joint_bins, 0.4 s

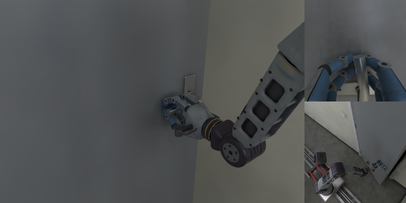R joints -60 39 117 -11 -66 5, 632 655 1010, 34 94 -1, 0 1 100, 2, tips 18 -9 147, 18 9 147, -18 9 147, -18 -9 147. Torso joints 353. Base. Camera -53 266 1395, 75 50 -43, 56 -83 1

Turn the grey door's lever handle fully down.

128 129 128 128 127 128 0 128 147 117 128 102 111 128 102 111 128 155 110 128 128 128 128
